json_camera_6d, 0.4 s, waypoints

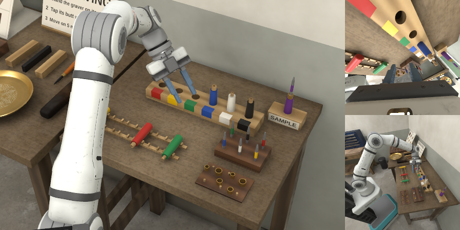R 35 -56 1448, 48 85 21, 85 -51 11, 36. Base. Camera 1039, -1 -74 -68
{"arm": {"position": [0.035, -0.056, 1.448], "rotation": [-0.202, -0.125, 0.971, 0.854, -0.508, 0.112], "gripper": 0.036}, "base": [0.000, 0.000, 0.000]}

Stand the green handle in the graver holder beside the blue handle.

{"arm": {"position": [0.017, -0.015, 1.416], "rotation": [0.022, -0.550, 0.835, 0.953, -0.242, -0.185], "gripper": 0.035}, "base": [0.000, 0.000, 0.000]}
